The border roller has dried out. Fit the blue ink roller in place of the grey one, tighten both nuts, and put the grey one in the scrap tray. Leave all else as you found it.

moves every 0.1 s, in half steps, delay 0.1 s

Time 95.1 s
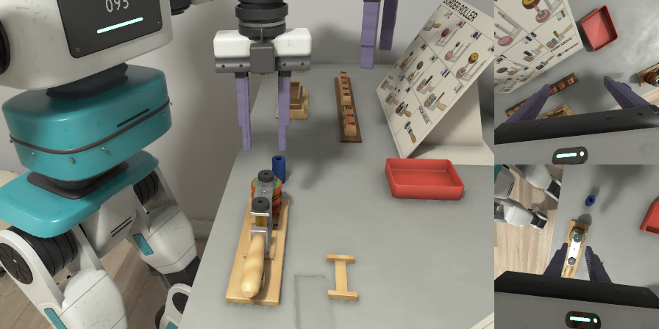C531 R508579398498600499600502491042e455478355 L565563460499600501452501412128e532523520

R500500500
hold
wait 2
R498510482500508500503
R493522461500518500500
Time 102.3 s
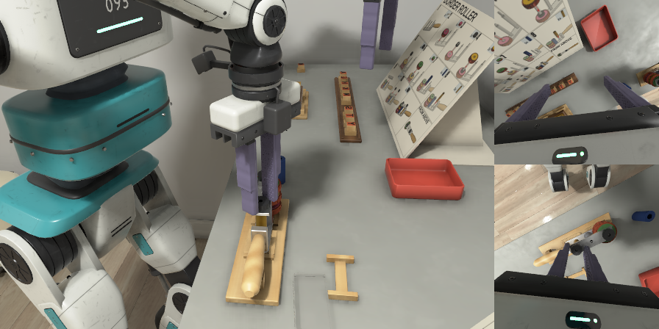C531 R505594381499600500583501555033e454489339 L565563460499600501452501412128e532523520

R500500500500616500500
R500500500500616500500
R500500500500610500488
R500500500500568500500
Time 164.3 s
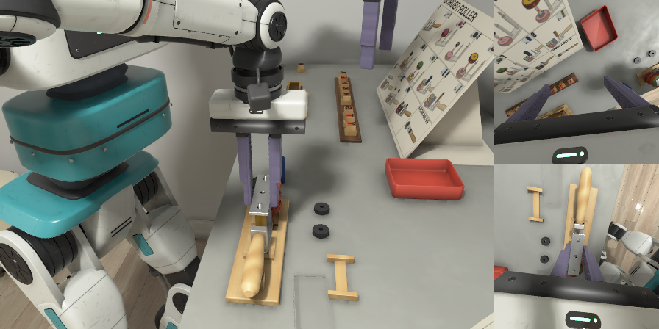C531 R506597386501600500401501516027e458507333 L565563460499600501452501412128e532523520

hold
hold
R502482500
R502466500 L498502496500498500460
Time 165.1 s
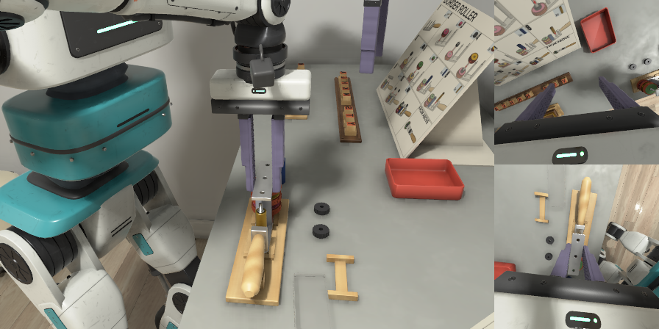C531 R508589384501600500401501516027e457503332 L561565454499600501466501406094e532521519

R545496422 L431526418500434500460e516488454
R551500409 L429528416498432502477
R555508405 L428528418498432502500
R557514404 L428530420498432500500
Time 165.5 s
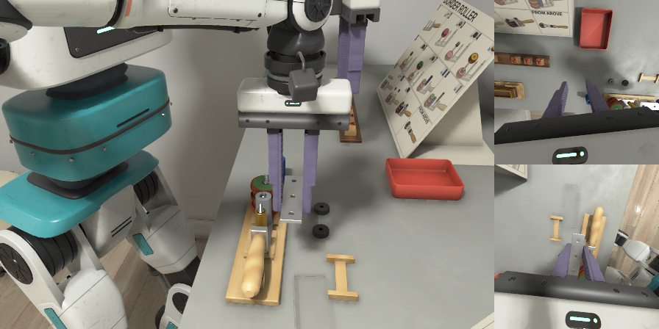C531 R518588366501600501401501516027e454506329 L545570436498600501514501401042e535519510

R555514409 L430530420498430500500
R550510417 L430530420498430502500
R541506437 L428530418498430502500
R527504456 L427528414498430500500e501492411
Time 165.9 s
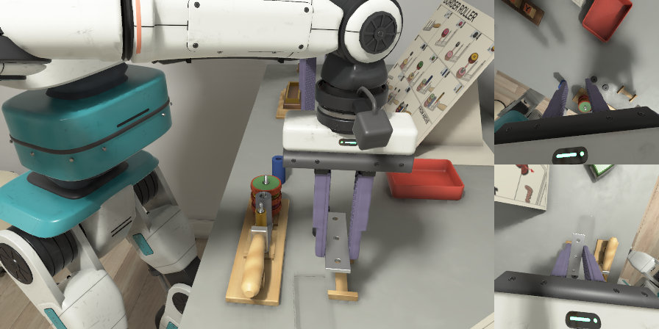C531 R530591346501600501401501516027e457513329 L527578416498600500567501426042e539519489

R514500480 L429528414500432500500
R503500494 L431526416498432500500
R502500500 L436526421498436500500
L443522430498444500500
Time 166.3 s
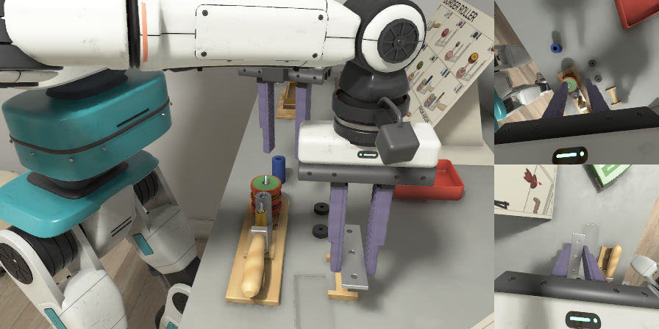C531 R532591343501600500401501516027e458514330 L512584397499600499595501468042e536518468

L462524454498462500500
L479524476498480500500
L493514491498492500500
hold
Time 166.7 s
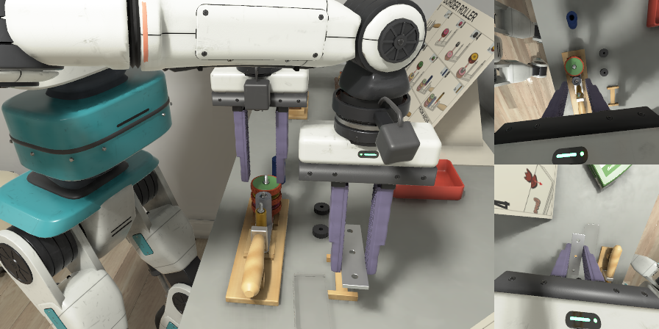C531 R532591343501600500401501516027e458514330 L506588390499600499599500487042e534520460

L500500500
hold
hold
hold
L500518500500498500503
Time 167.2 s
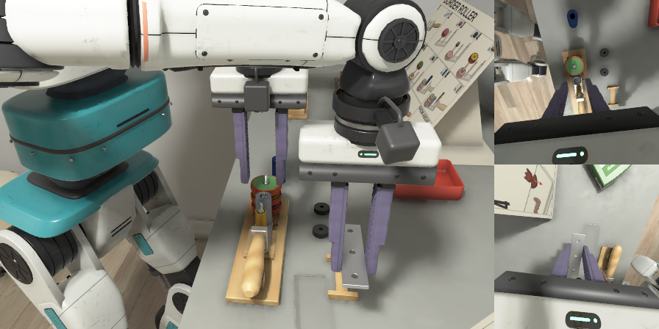C531 R532591343501600500401501516027e458514330 L506588390499600498599500487042e534520461

L502536498
L502542498
L500538498500500500495
L498536500
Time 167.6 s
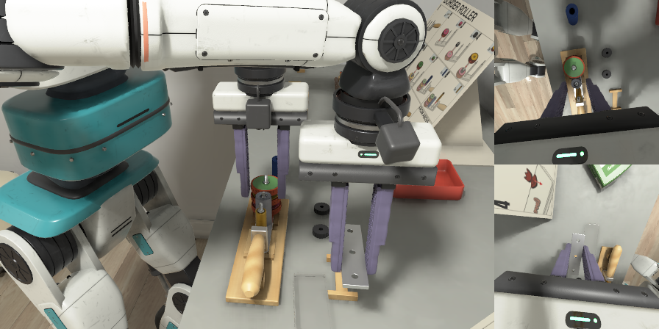C531 R532591343501600500401501516027e458514330 L506597389499600499599501488045e535524460

L500532502
L500520502500500500505
hold
hold
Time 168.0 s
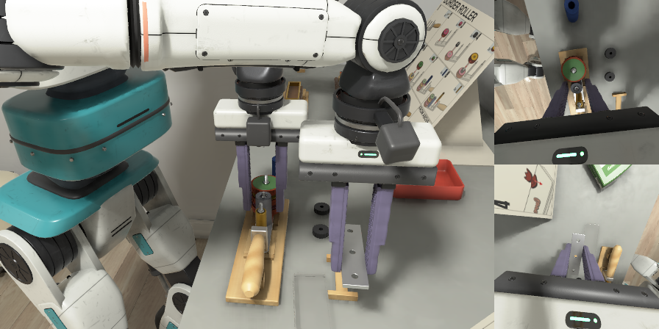C531 R532591343501600500401501516027e458514330 L506601390499600499599501488040e535526460

L500500500500500500481
hold
hold
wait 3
L500478500
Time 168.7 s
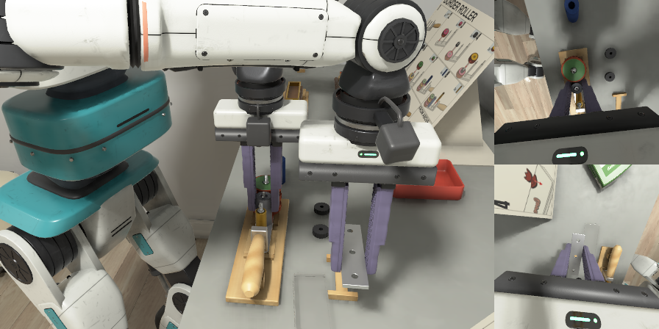C531 R532591343501600500401501516027e458514330 L506601390499600499599501488025e535526460

L498456500
L498444500
L498442500
L498440500
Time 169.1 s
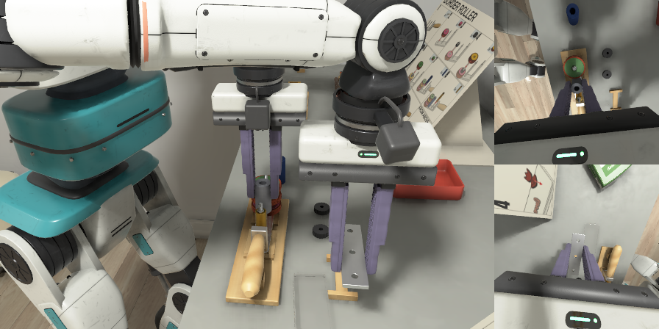C531 R532591343501600500401501516027e458514330 L506593390500600498599500488025e535522460

L500442504
L514448516500494500500
L534458532500488500500
L557476555500480502500
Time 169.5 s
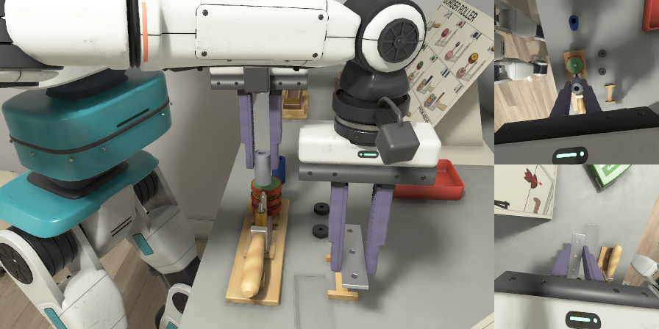C531 R532591343501600500401501516027e458514330 L507581391500600498599500489025e534516462

L573498572500472502500e519498588
L578526577500468500500
L576544575502468500500
L572552574502474500500
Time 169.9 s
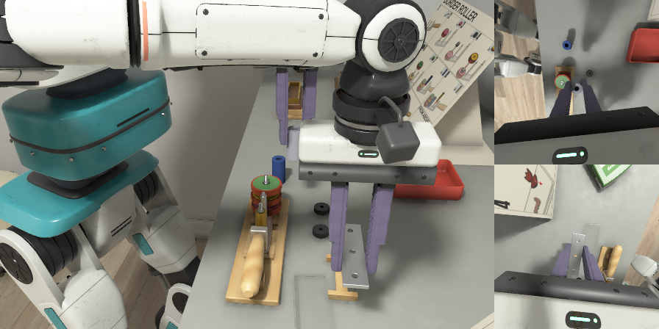C531 R532591343501600500401501516027e458514330 L522580405499600497600501509025e538516480

L565552571502478500500
L549552556500486498500
L535550536500492498500
L520548518
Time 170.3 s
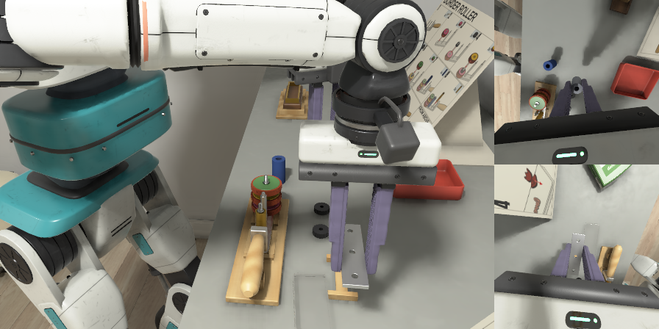C531 R532591343501600500401501516027e458514330 L537593421499600498597501526025e539524498

L509548509502498500500
L504546501
L504540500
L502524500
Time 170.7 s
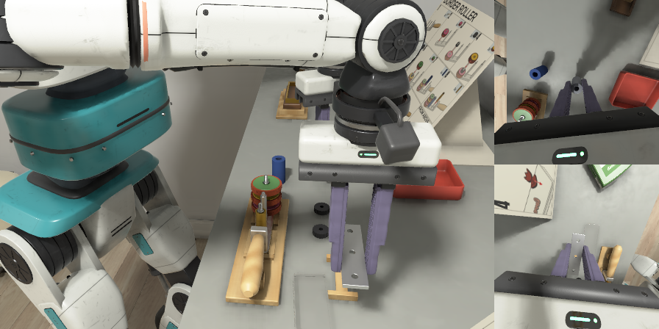C531 R532591343501600500401501516027e458514330 L539603423499600499596501527025e539529498

hold
hold
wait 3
L498498500
hold
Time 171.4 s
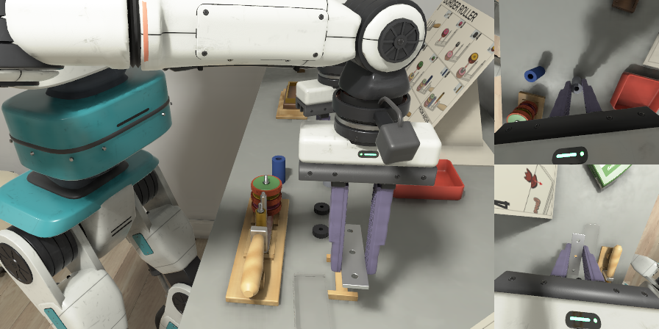C531 R532591343501600500401501516027e458514330 L539605423500600499596501527025e539529498

L500500500
hold
hold
L500500500500500500517
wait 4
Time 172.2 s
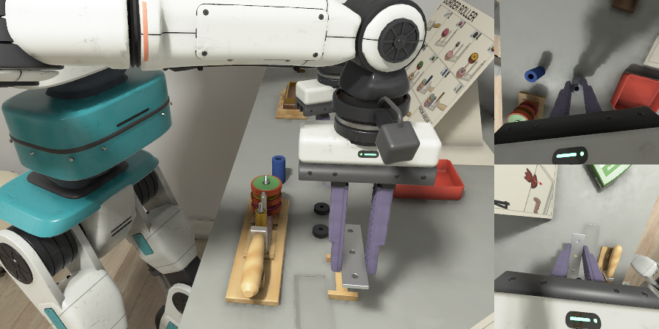C531 R532591343501600500401501516027e458514330 L539605423500600499596501527025e539529498

hold
L500488500
L498468500
L492448501500502500500e499470504
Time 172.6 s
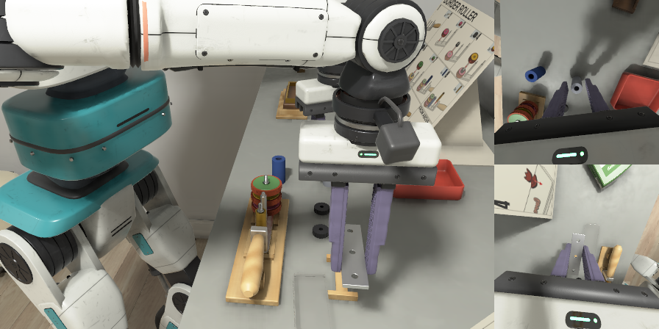C531 R532591343501600500401501516027e458514330 L539604423500600498596501527042e539529498

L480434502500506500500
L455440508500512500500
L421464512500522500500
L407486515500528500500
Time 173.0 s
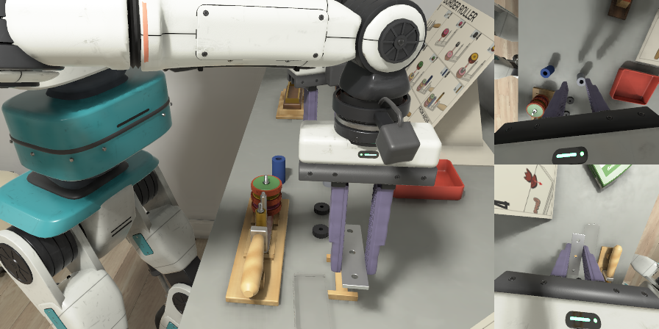C531 R532591343501600500401501516027e458514330 L531591424500600498598500520042e538522500

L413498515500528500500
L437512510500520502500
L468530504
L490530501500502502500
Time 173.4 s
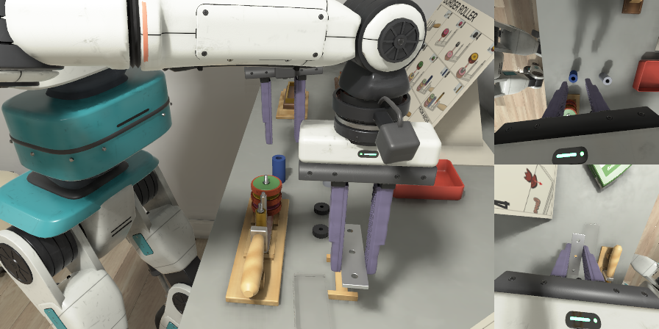C531 R532591343501600500401501516027e458514330 L515591426500600498600500503042e538523499

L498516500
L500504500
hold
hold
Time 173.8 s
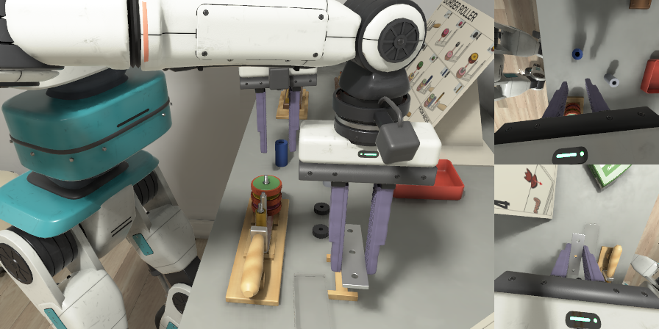C531 R532591343501600500401501516027e458514330 L515595426500600498600500502042e538524499

hold
L502500520
L507500543
L510502565e480496571
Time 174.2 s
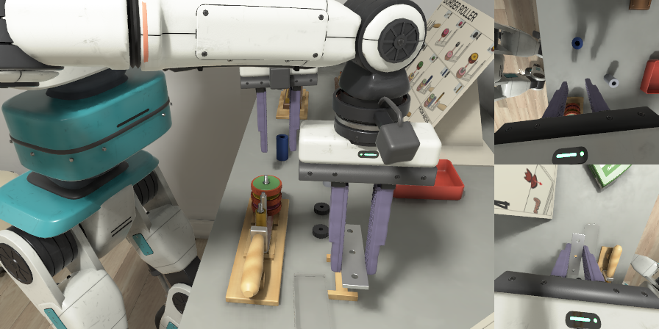C531 R532591343501600500401501516027e458514330 L515595429500600498600501503042e537524504

Re500496502 L511506575
L509508573
L508514564
L505526538
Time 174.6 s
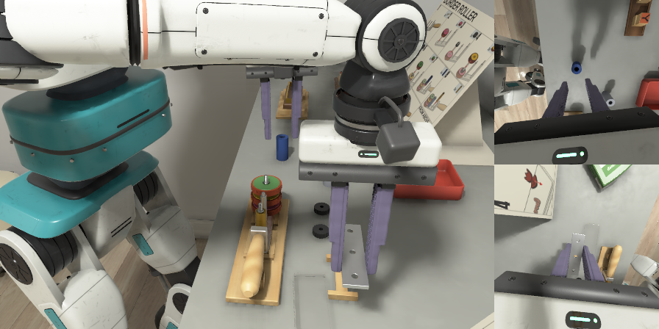C531 R532591343501600500401501516027e458513330 L517596443500600497600500503042e533524518

L501534512
L502536502
L502532500
L500520500
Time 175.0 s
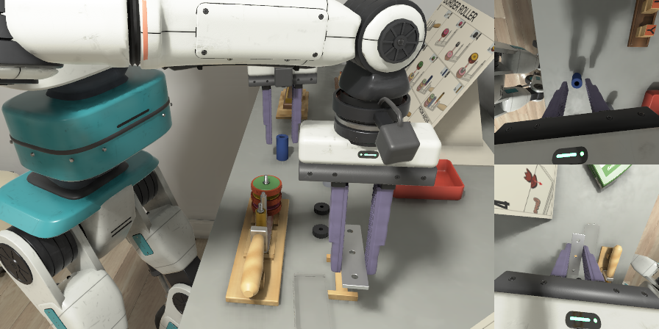C531 R532591343501600500401501516027e458513330 L518602448499600498600501503042e530528523

L500506500
hold
L500498500500500500479
hold
hold
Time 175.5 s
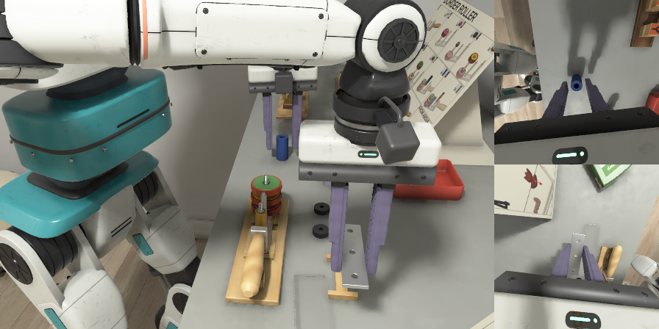C531 R532591343501600500401501516027e458513330 L518605448499600498600501503042e531529523

hold
hold
hold
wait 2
L500480500
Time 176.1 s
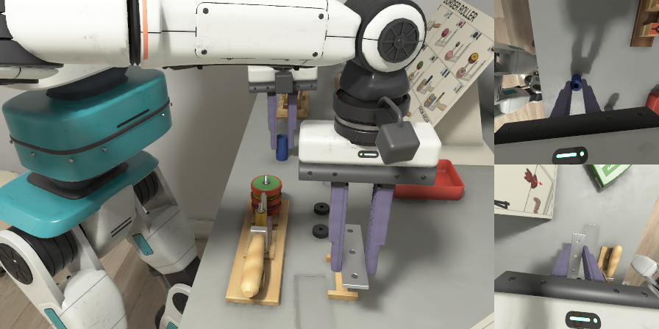C531 R532591343501600500401501516027e458513330 L518605448499600498600501503023e531529523

L500458498
L500448498
L497446492
L494452470502504500500
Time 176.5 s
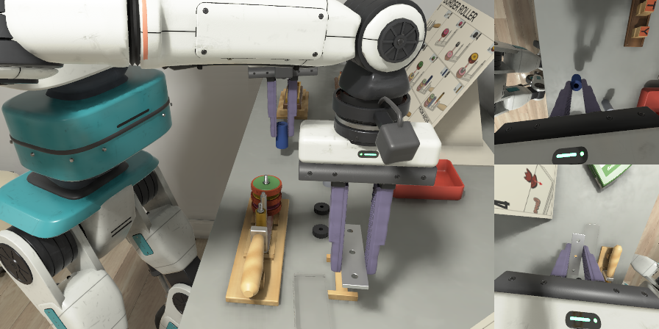C531 R532591343501600500401501516027e458513330 L518594447500600498600501502023e531525523

L491460445
L484464419500506500500
L480464404500508500500e529470394
L475464398500508500500e520464385
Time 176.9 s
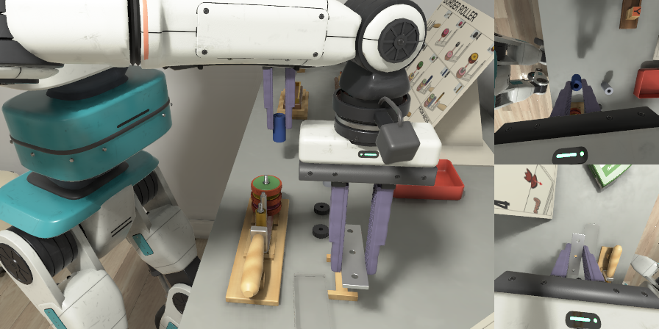C531 R532591343501600500401501516027e458513330 L515586431500600499600500498023e537519503

L473462396498506500500
L473462396498506500500
L475464396498506500500
L479478398498508500500
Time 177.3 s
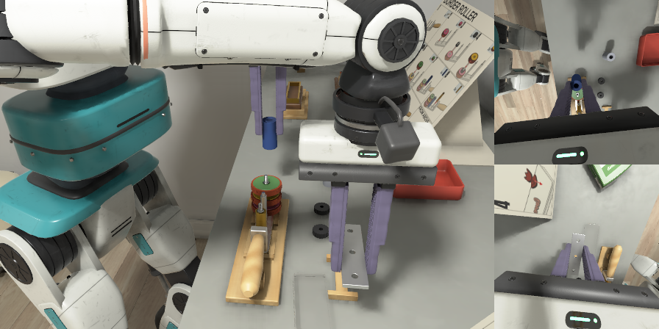C531 R532591343501600500401501516027e458513330 L509577408499600499600501493023e537513478

L484494401498508500500
L489512423498506500500
L496526450498506500500
L501532474
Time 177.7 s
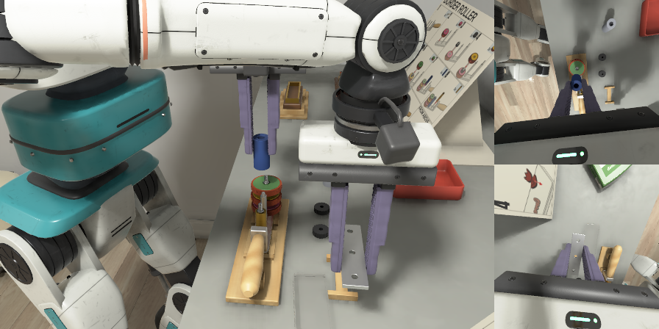C531 R532591343501600500401501516027e458513330 L506578392499600499599501488023e534513464

L501532490
L500520498
hold
L502500500
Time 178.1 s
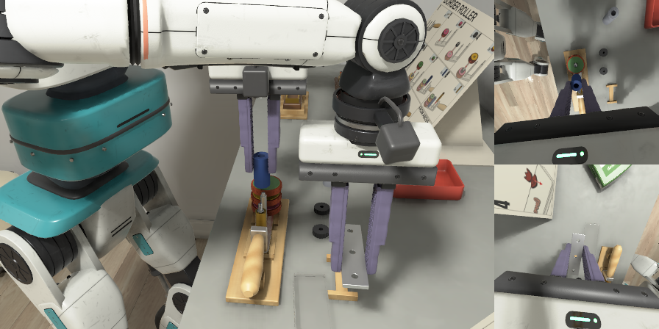C531 R532591343501600500401501516027e458513330 L506583390499600498599501487023e534516461

hold
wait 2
L500502500
L500504496
L501504492
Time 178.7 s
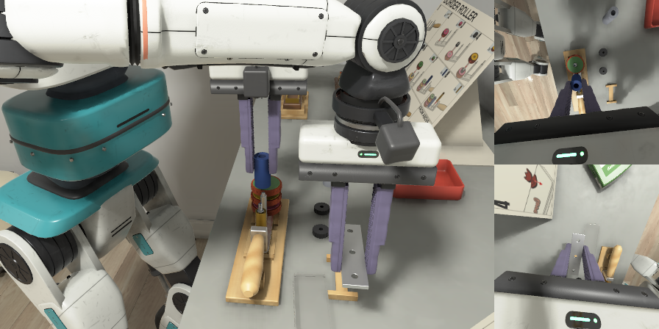C531 R532591343501600500401501516027e458513330 L506584390499600498599501487023e534517461

L501506492
L500510496
L500510498
L500510500
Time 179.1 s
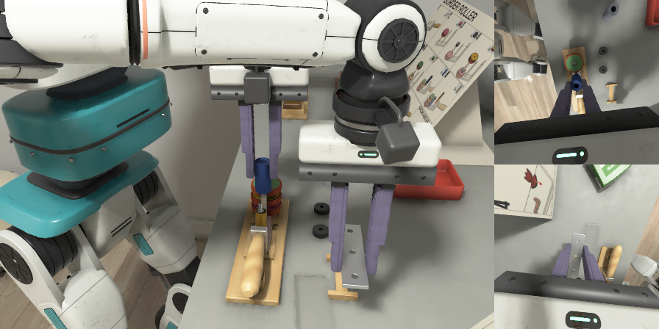C531 R532591343501600500401501516027e458513330 L506586388499600498599501487023e534518459

L500512500
L500512500
L500510498
L500510500
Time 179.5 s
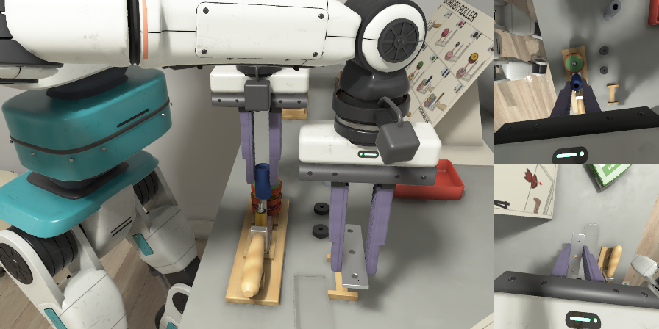C531 R532591343501600500401501516027e458513330 L506588388499600498599501487023e534519459

L500510500
hold
hold
hold
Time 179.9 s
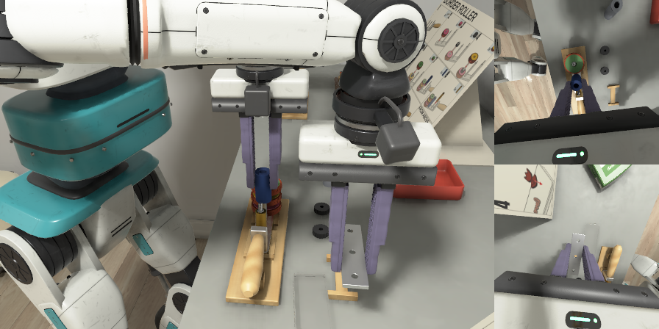C531 R532591343501600500401501516027e458513330 L506589388499600498599501487023e534519459

L500518502
L500538502
L500546502
L498542502
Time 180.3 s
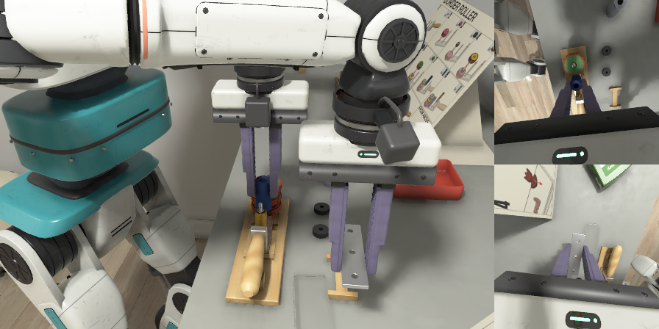C531 R532591343501600500401501516027e458513330 L506595388499600498599501487023e534522459

L498532502
L500522502
L500512502
hold
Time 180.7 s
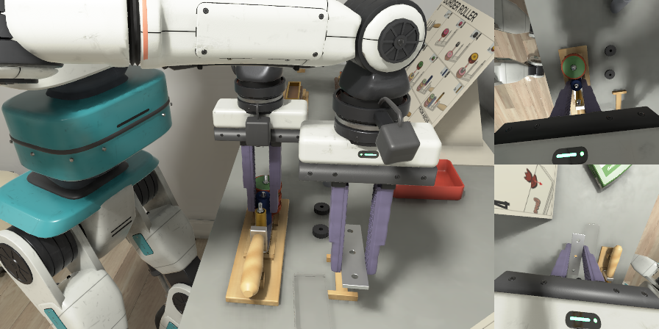C531 R532591343501600500401501516027e458513330 L506601388499600498599501487023e534525459

hold
L500500500
hold
hold
hold
L500500500500500500519
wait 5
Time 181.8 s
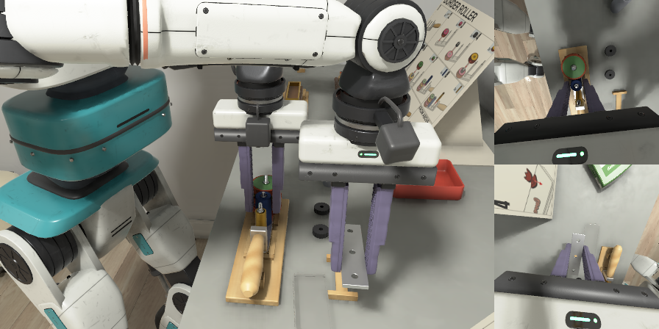C531 R532591343501600500401501516027e458513330 L506601388499600498599501487042e534525459

L500492500
L500472500
L502450502
L505434511500496500500
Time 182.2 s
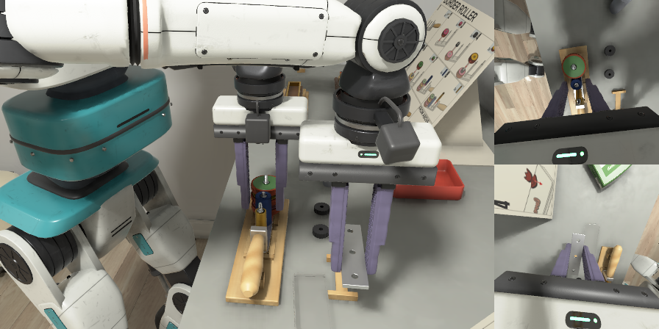C531 R532591343501600500401501516027e458513330 L506597388499600498599501487042e534522459

L516432528500490500500
L531442557502484500500
L544452579502478500500
L551456586500474500500
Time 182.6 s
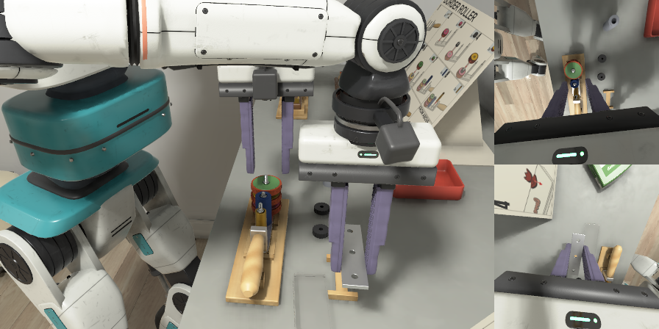C531 R532591343501600500401501516027e458513330 L511583397500600498600500496042e537516472

R495500509 L551458588500474500500
R485498526 L551458590502474502500
R474494548 L552456592502472500500
R460490567 L550456593502474500500
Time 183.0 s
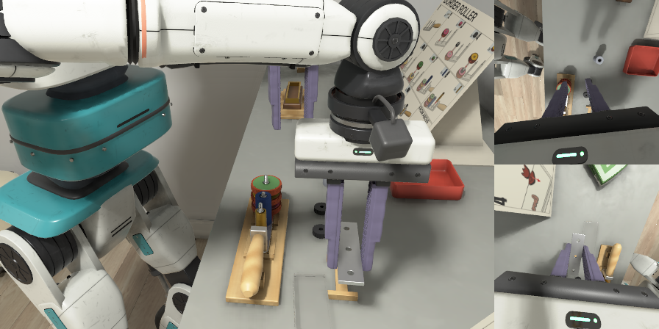C531 R530591347502600500401502516027e457512329 L523573417500600497599501517042e538514494

R450488583 L549456591502474500500e482490587
R445486591 L547458587502476502500e477488579
R443488596 L542462577502478500500
R443492596502498502500 L531472557502484500500
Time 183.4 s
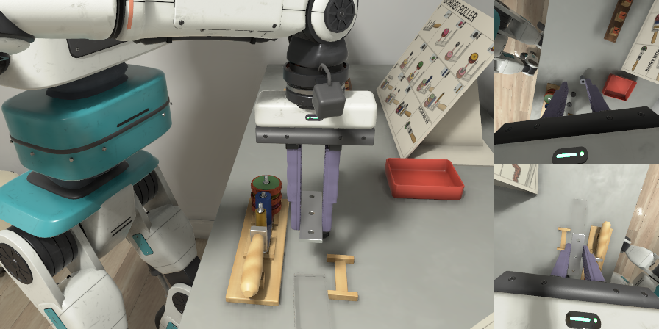C531 R520588363502600499401502516027e455507328 L532565434500600497594501533042e534512509

R448498589 L521482536502490500500
R457506578e513484521 L510492515
R467514560
R482522530
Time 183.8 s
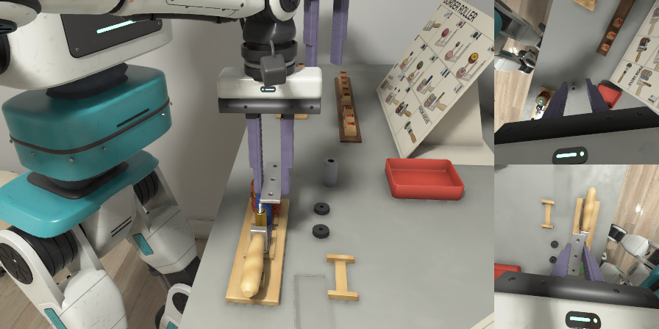C531 R508588384502600500401502515027e457503333 L537560443500600498591501541042e532512516

R493524511
R498514502
hold
L500500502
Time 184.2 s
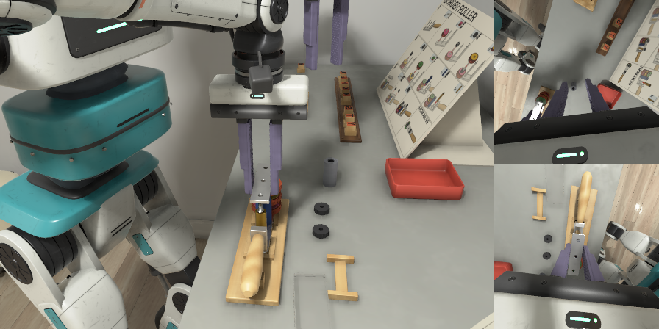C531 R507592386501600500401501515027e458504333 L537560443500600498591500541042e532512516

hold
hold
hold
R502500498 L502500498
hold
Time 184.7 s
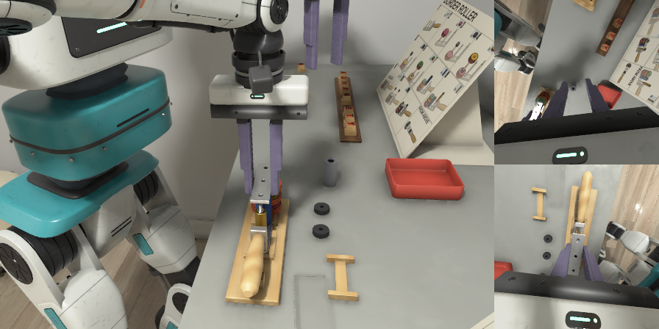C531 R507592386501600500401501515027e458504333 L537560443500600498591500541042e532512516

hold
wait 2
R498504498
R498508498
R500510498
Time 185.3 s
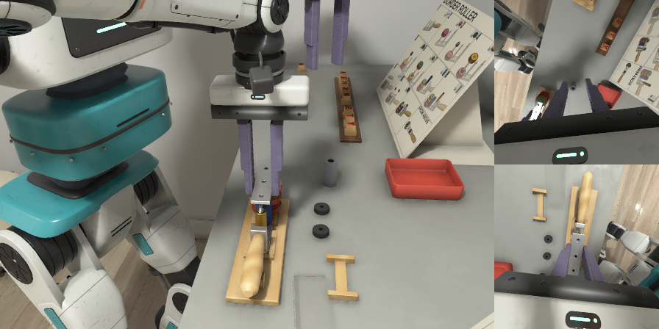C531 R507593386501600500401501515027e458505332 L538561443500600498591500541042e532512516

R500510500
R500510500
R500510500
R502510500
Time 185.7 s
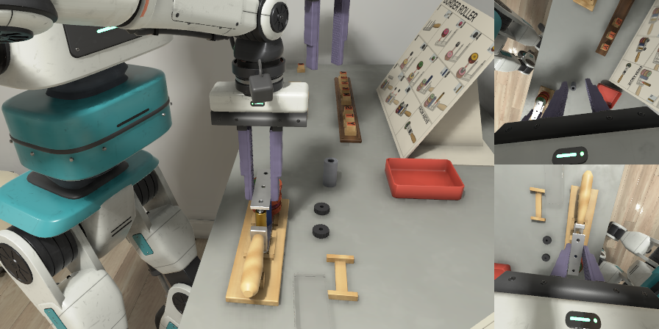C531 R507595386501600500401501515027e458506332 L538560443500600498591500541042e532512516

R502510502
R500508502
R500508500
R500510500
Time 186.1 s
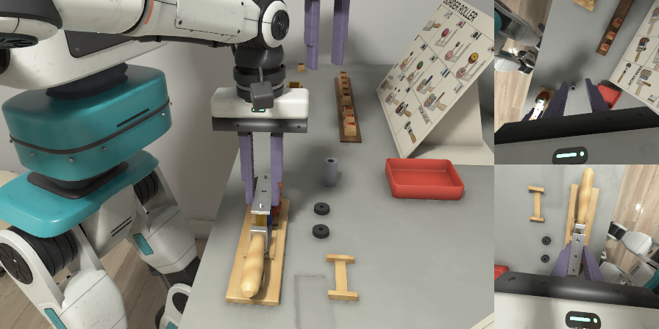C531 R507597386501600500401501515027e459507333 L538560443500600498591500541042e532512516

R500508500
R500500500
hold
hold
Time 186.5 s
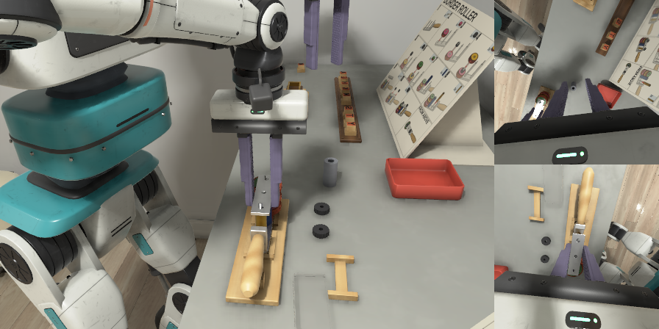C531 R507597386501600500401501515027e459507333 L538561443500600498591500541042e532512516

hold
hold
hold
R500500500500500500515
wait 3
